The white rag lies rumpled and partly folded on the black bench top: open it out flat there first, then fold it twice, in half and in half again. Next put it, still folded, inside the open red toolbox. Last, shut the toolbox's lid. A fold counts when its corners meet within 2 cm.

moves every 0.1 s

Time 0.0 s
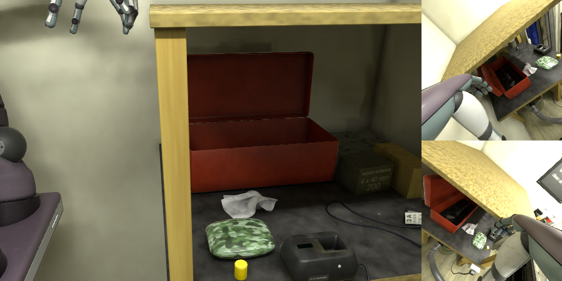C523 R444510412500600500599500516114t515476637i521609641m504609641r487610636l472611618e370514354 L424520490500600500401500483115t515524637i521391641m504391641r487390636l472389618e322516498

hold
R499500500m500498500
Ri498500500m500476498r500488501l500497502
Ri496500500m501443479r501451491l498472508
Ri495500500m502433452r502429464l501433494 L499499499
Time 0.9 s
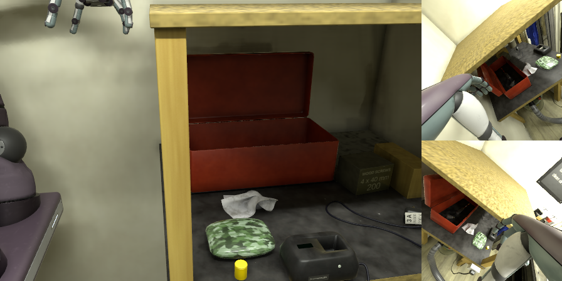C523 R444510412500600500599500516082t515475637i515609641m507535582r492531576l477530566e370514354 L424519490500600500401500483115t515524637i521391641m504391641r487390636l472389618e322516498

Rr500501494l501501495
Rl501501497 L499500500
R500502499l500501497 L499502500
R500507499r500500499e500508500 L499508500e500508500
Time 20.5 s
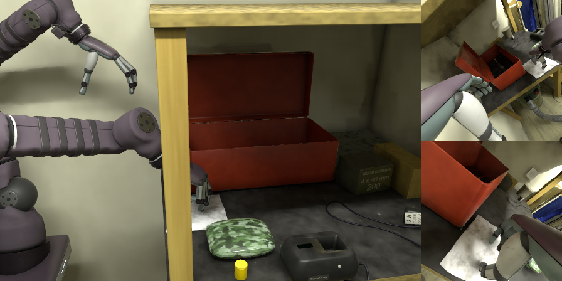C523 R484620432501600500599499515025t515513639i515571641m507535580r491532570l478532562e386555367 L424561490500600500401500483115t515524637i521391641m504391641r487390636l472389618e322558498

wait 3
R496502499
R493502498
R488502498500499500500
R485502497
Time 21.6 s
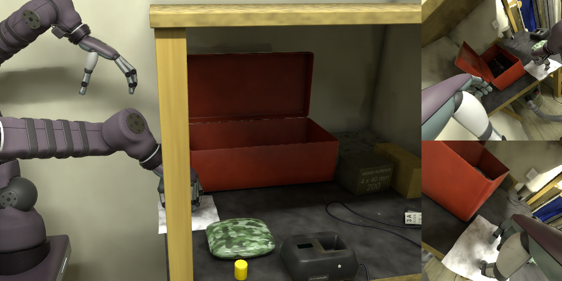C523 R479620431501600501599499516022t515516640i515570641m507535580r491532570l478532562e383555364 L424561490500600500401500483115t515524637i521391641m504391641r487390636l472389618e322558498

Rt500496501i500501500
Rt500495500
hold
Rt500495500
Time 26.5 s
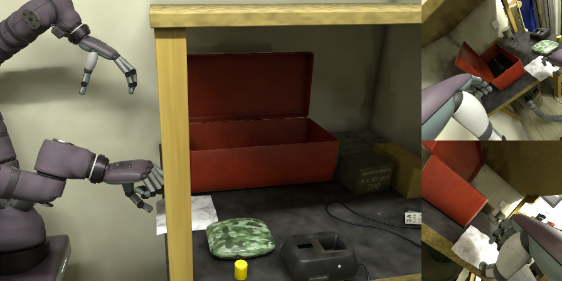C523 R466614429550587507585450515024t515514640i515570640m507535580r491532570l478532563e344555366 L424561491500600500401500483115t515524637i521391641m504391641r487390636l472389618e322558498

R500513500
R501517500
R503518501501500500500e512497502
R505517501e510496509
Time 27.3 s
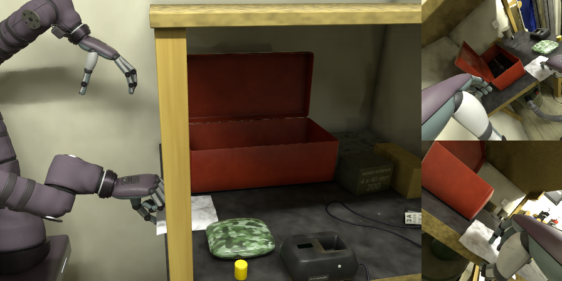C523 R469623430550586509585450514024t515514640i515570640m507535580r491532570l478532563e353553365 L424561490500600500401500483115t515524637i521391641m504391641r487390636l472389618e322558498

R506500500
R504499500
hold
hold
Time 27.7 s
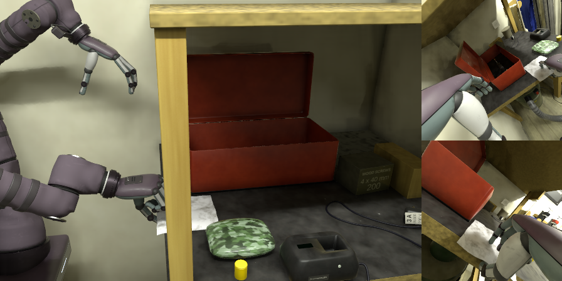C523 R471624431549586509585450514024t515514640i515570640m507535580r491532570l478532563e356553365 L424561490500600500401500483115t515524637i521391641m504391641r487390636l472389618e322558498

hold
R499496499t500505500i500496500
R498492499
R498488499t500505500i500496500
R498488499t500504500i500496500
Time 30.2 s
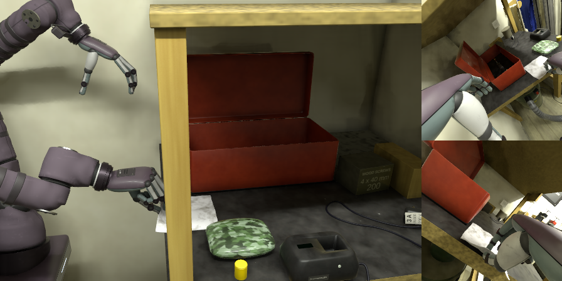C523 R468618430550586509585450514000t516534641i518549642m507535576r491532567l478532560e345554369 L424561490500600500401500483115t515524637i521391641m504391641r487390636l472389618e322558498

Rm500500496r500501496l500501497
Ri493487493m500500496l500501497
Rt504505498i494495497m500500496r500501497l500501497
Rm500500496r500501497l500501497
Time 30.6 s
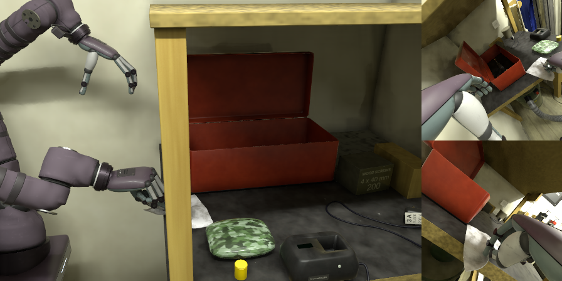C523 R468618430550586509585450514000t508550635i518537637m507536572r491533562l478533556e345554369 L424561490500600500401500483115t515524637i521391641m504391641r487390636l472389618e322558498

Rt508504499i500493496m500500496r500501497l500501497
Rm500501496r500501497l500501497
Rr499501498l499501498
Rm500501497r499502498l499501499
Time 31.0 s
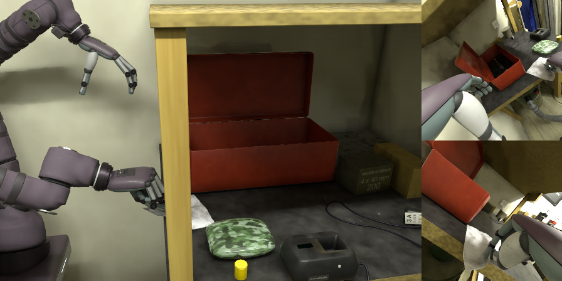C523 R468618430550586509585450514000t506548635i518535636m507537568r491535559l478535553e345554369 L424561490500600500401500483115t515524637i521391641m504391641r487390636l472389618e322558498

hold
Rm500500498
hold
R500500499t509504499i500496498m500499500r500500501
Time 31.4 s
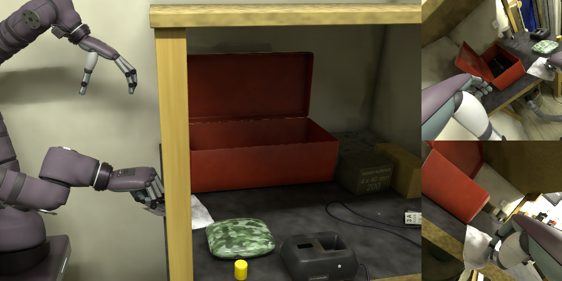C523 R468618430550586509585450514000t507549635i518535636m507538566r490536557l477535552e345554369 L424561490500600500401500483115t515524637i521391641m504391641r487390636l472389618e322558498

Rt508496502i499504501m500500502r501498505l501498504
R501500499t507487504i498513504m500499507r501497509l501498505
Rt507485504i498516504m500498508r500499508l501496508
R502499499t508482504i497518505r500499507l500498507
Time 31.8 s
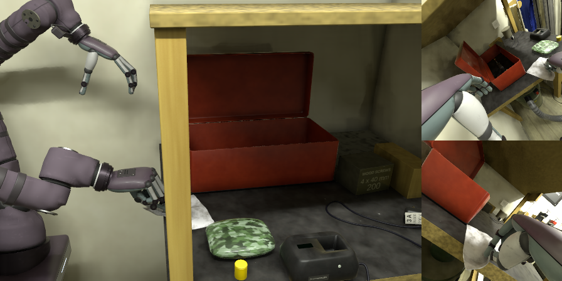C523 R468619430550586509585450514000t506547635i518536635m507537572r491534566l478532558e346554369 L424561490500600500401500483115t515524637i521391641m504391641r487390636l472389618e322558498

Rt512479505i496521506m500500503r500498505
R502500499t515477506i496524508m500500503r500498503
Rt517474507i495527509
R502500500t520471507i495530509m500500503
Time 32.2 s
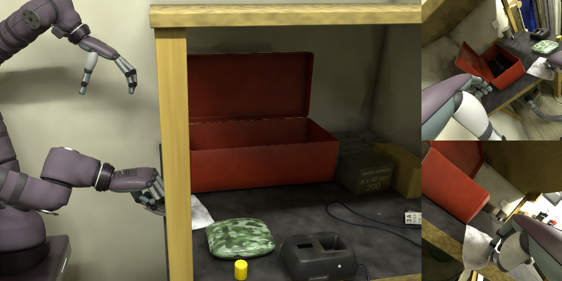C523 R469619429549586509585450514000t506547634i517537634m507536577r491532570l478531562e347554368 L424561490500600500401500483115t515524637i521391641m504391641r487390636l472389618e322558498

Rt522468507i494534510m500500502
R501499500t524466507i494537510m500500502
R500499499t524463507i493540510m500499502
Rt525461507i493543510
Rt525458507i492543511
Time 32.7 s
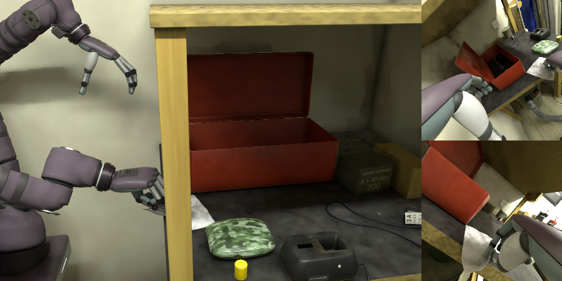C523 R469618429550586509585450514000t506546634i517537634m507535580r491532570l478531563e347554368 L424561490500600500401500483115t515524637i521391641m504391641r487390636l472389618e322558498

Rt526456507i492544511
Rt526455507i492545511
Ri492546511
hold
Rt527451505i493552509
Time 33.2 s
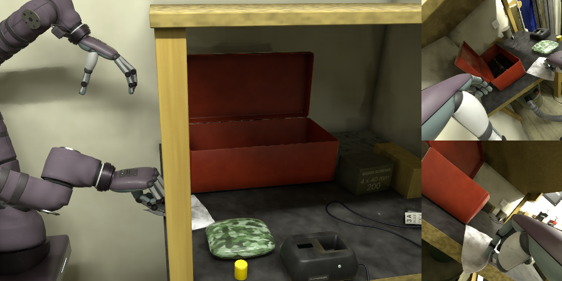C523 R469618429550586509585450514000t506545635i517536636m507535580r491532570l478531563e347554368 L424561490500600500401500483115t515524637i521391641m504391641r487390636l472389618e322558498

Ri493552509
Ri493551509
hold
Rt527452505
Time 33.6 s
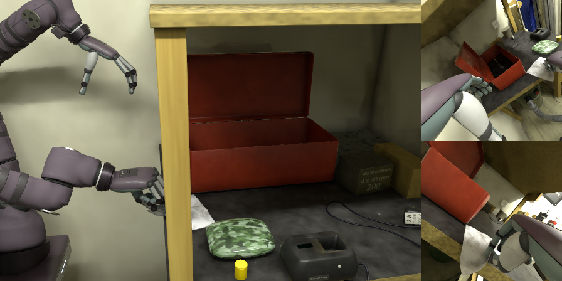C523 R469618429550586509585450514000t505540636i517536635m507535580r491532570l478531563e347554368 L424561490500600500401500483115t515524637i521391641m504391641r487390636l472389618e322558498

Rt528455503i493551509
Rt493512500i502488498
Rt485527500i504473497
Rt486527499i504475496
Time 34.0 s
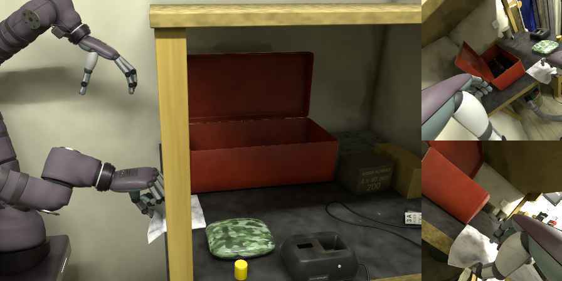C523 R469618429550586509585450514025t522512642i513569644m507535580r491532570l478531563e347554368 L424561490500600500401500483115t515524637i521391641m504391641r487390636l472389618e322558498

Rt493515498i502487497
hold
hold
hold
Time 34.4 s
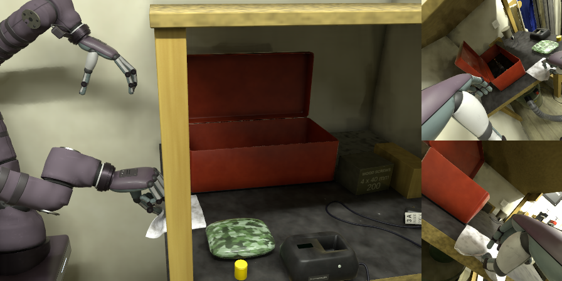C523 R469618429550586509585450514004t515527640i515557641m507535580r491532570l478531563e347554368 L424561490500600500401500483115t515524637i521391641m504391641r487390636l472389618e322558498

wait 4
R500500500t500504500i500495500
R500501500
Ri500495500
R500501499t500504500i500495500
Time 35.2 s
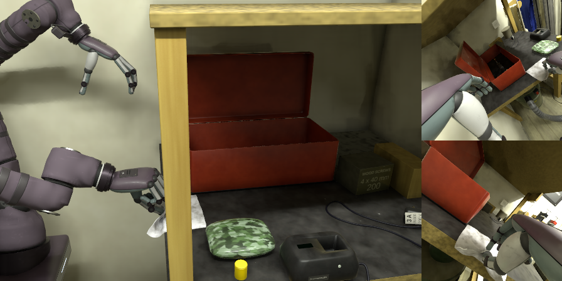C523 R469619430550586509585450514000t516531640i515552641m507535580r491532570l478531563e348554368 L424561490500600500401500483115t515524637i521391641m504391641r487390636l472389618e322558498

Rt500504500i500495500
Rt500504500i500495500
Rt499505500i500495500
Rt499505500i500494500
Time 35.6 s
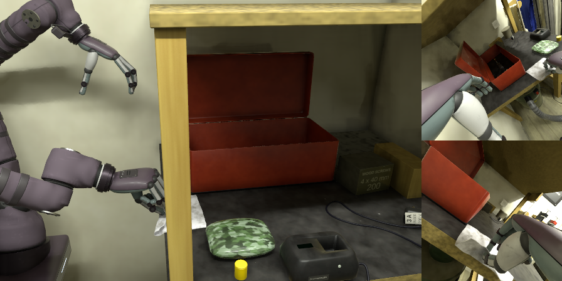C523 R469619429550586509585450514000t516533640i515548642m507535580r491532570l478531563e348554368 L424561490500600500401500483115t515524637i521391641m504391641r487390636l472389618e322558498

Rt500506499i501493499
Rt500504499i501495498
Rt500509498i502490496m500500498r500500499l500500499
Rt500511497i502488495m500500496r500500496l500500497
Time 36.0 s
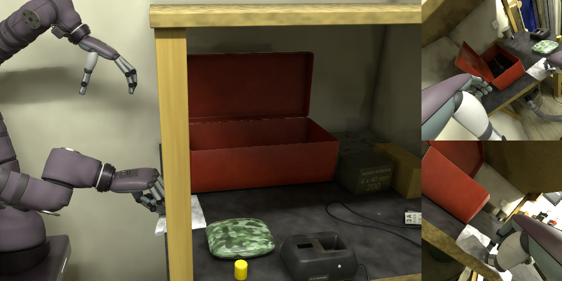C523 R469619429550586509585450514000t515534641i515548643m507535580r491532570l478531562e348554368 L424561490500600500401500483115t515524637i521391641m504391641r487390636l472389618e322558498

hold
Rm500500496r500500496l500501497
Rm500500496r500501496l500501497
Rm500500496l500501497
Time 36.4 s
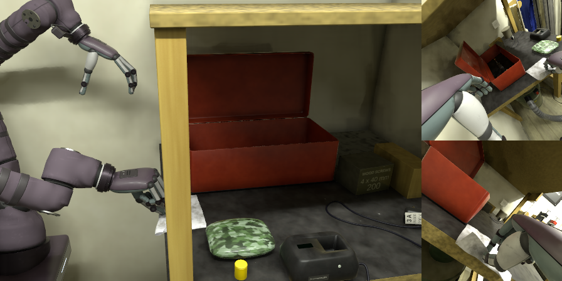C523 R469619429550586509585450514000t515534641i515547642m507535575r491532565l478532558e348554368 L424561490500600500401500483115t515524637i521391641m504391641r487390636l472389618e322558498

Rm500500496r500501497l500501497
Rm500500496r500501497l500501497
Rm500500496
R500499500499500501500m500501497r500501498l500501498
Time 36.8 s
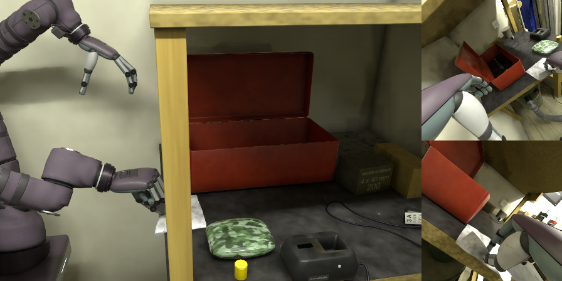C523 R469619429550586509585450514000t515534641i515547642m507536570r491534561l478533555e348554368 L424561490500600500401500483115t515524637i521391641m504391641r487390636l472389618e322558498

R501497500499500503500r500502499
R502495500499500505500
R503493501499500507500r500501499l500501500
R505491502499500507500e493499529
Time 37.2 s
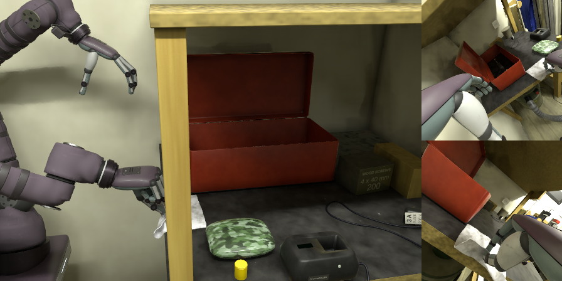C523 R470618429545589507588455515000t515534641i515547642m507537568r491536560l478534554e345554374 L424561490500600500401500483115t515524637i521391641m504391641r487390636l472389618e322558498

R506490502498500508500e504498514
R509488503498500511500e531496479
R510489503497500516500
R512492504497499520500
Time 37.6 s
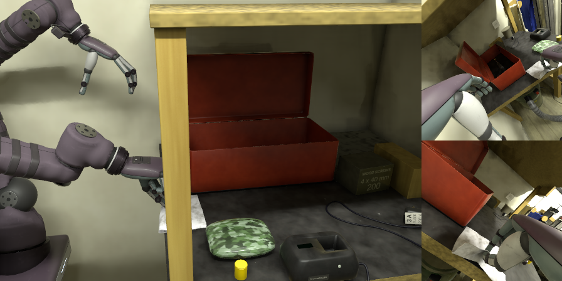C523 R472614431533594505593467516000t515534641i515547642m507537568r491536559l478535554e354552370 L423561491500600500401500483115t515524637i521391641m504391641r487390636l472389618e322558498

R513494504496499521500
R515494504496499521500
R517494504496499520500
R518497503496500520500
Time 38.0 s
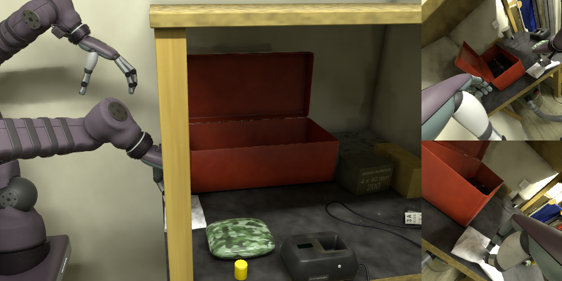C523 R476612432507600501598493518000t515534641i515547642m507537568r491536559l478535554e384557355 L424561490500600500401500483115t515524637i521391641m504391641r487390636l472389618e322558498

R518500503496500520500
R518503504496500520500
R518505505496499520500
R518508505496499520500
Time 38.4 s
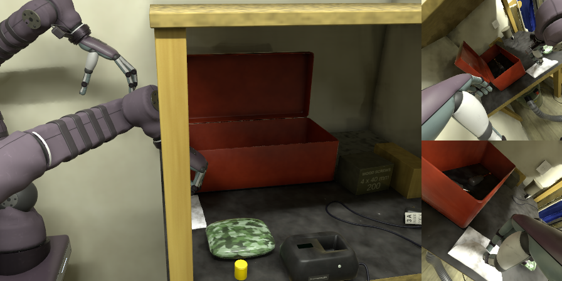C523 R482612433482598497597518518000t515534641i515547642m507537568r491536559l478535554e410568356 L424561490500600500401500483115t515524637i521391641m504391641r487390636l472389618e322558498

R518510505496499519500
R516512505497500518500
R513512505497500515500
R509511504498499512500
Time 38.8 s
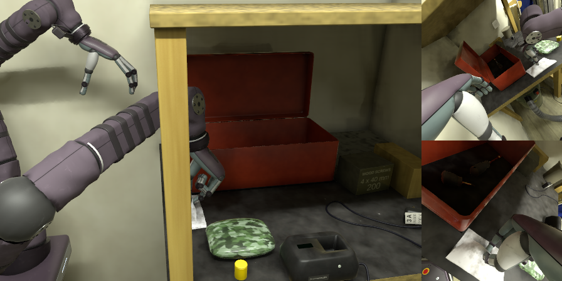C523 R487616435460591492590541517000t515534641i515547642m507537568r491536559l478535554e425577365 L424561491500600500401500483115t515524637i521391641m504391641r487390636l472389618e322558498

R505508503498499508500e518515514
hold
R501501500
hold
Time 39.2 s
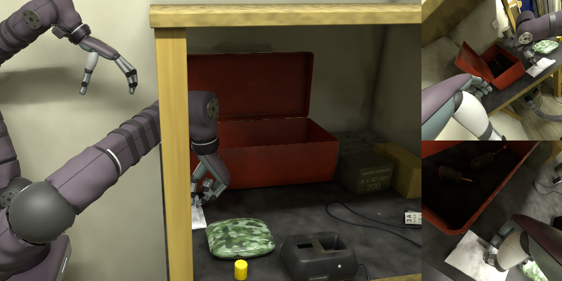C523 R488618436454588490586547517000t515534641i515547642m507537568r491536559l478535554e430581369 L424561490500600500401500483115t515524637i521391641m504391641r487390636l472389618e322558498

hold
hold
R500498500
R501497501
R503497501
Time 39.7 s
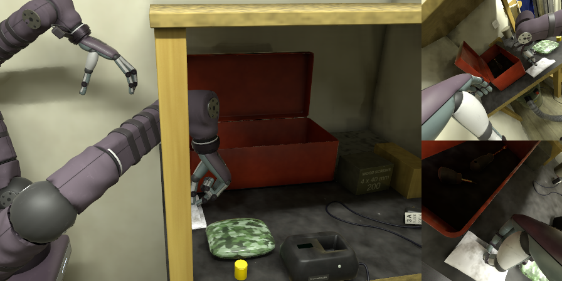C523 R489618436454588490586547517000t515534641i515547642m507537568r491536559l478535554e430581369 L424561490500600500401500483115t515524637i521391641m504391641r487390636l472389618e322558498

R505498501
R505499501
R504501501
hold
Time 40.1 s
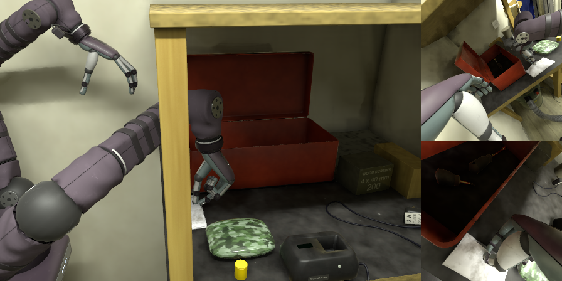C523 R491618437454588490586547517000t515534641i515547642m507537568r491536559l478535554e431582371 L424561490500600500401500483115t515524637i521391641m504391641r487390636l472389618e322558498

hold
hold
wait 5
Rt501509497i501491496m500500501r500500501
Rt501504498i501498497m500500502r500498505l500498504
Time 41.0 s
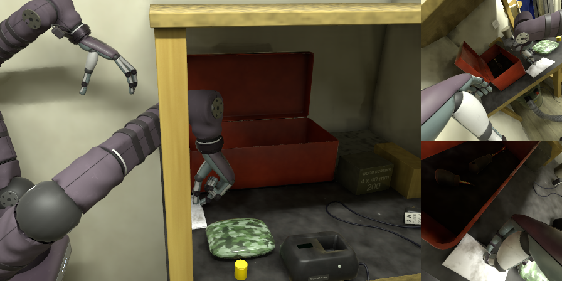C523 R491618437454588490586547517000t514534641i515547642m507537569r491535560l478535554e431582371 L424561490500600500401500483115t515524637i521391641m504391641r487390636l472389618e322558498

Rt500497499i500506498m499498509r500496508l500497507
Rt501495499i500509498m500499506r500497509l500497507
Rt500494499i499508499r500499507l500499505
Rt500496500m500500503
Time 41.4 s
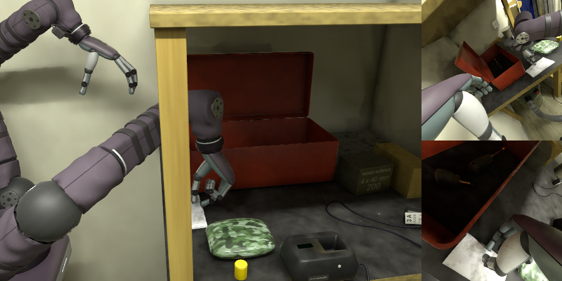C523 R491618437454588490586547517000t515530639i515555640m507535575r491532569l478532561e431582371 L424561490500600500401500483115t515524637i521391641m504391641r487390636l472389618e322558498

Ri500501500r500500501
hold
Rt500501500m500500502
Rm500500502
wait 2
R500497500t500487500i500512500
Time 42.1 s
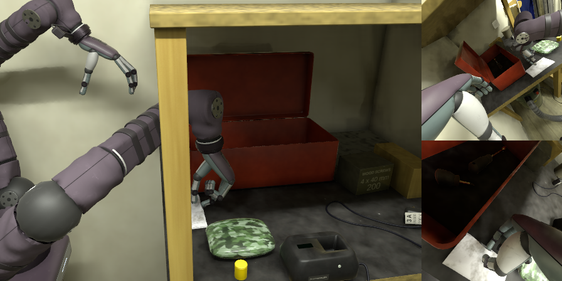C523 R491618437454588490586547517002t515529640i515556640m507535580r491532570l478532562e431582371 L424561490500600500401500483115t515524637i521391641m504391641r487390636l472389618e322558498

R501496500t500485500i500514500
R502493500500500499500
R503490500501501496500
R504486500501503492500
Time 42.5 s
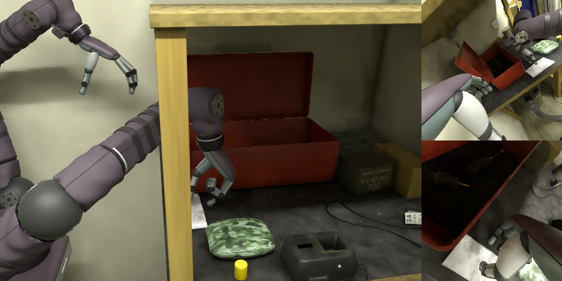C523 R492616437455589491587546517023t515514640i515570640m507535580r491532570l478532562e431581372 L424561491500600500401500483115t515524637i521391641m504391641r487390636l472389618e322558498

R503483499502505489500
R500483498501507487500
R496485497501510486500
R493489497500514487500
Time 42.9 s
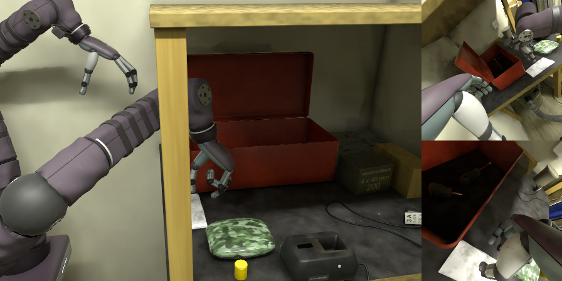C523 R493611437468595495594532510024t515514639i515570640m507535580r491532570l478532562e425576369 L424561490500600500401500483115t515524637i521391641m504391641r487390636l472389618e322558498

R491492496499517489500e481485489
R489495496499519491500e483487493
R488497495498520492500e484488497
R487497495498521493500e485489500
